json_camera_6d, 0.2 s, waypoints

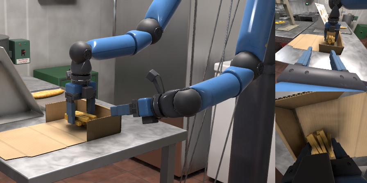R -192 89 1552, -3 97 25, -72 15 -68, 69. L -45 56 1347, -79 12 60, 60 -1 80, 60. Base. Camera 512, 4 -97 -25
{"right": {"position": [-0.192, 0.089, 1.552], "rotation": [0.696, 0.201, -0.689, -0.717, 0.155, -0.680], "gripper": 0.069}, "left": {"position": [-0.045, 0.056, 1.347], "rotation": [-0.107, -0.992, 0.064, 0.600, -0.013, 0.800], "gripper": 0.060}, "base": [0.000, 0.000, 0.000]}

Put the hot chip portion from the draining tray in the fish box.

{"right": {"position": [-0.193, 0.104, 1.556], "rotation": [0.696, 0.206, -0.688, -0.717, 0.148, -0.681], "gripper": 0.084}, "left": {"position": [-0.043, 0.060, 1.335], "rotation": [-0.172, -0.975, -0.144, 0.509, -0.213, 0.834], "gripper": 0.060}, "base": [0.000, 0.000, 0.000]}
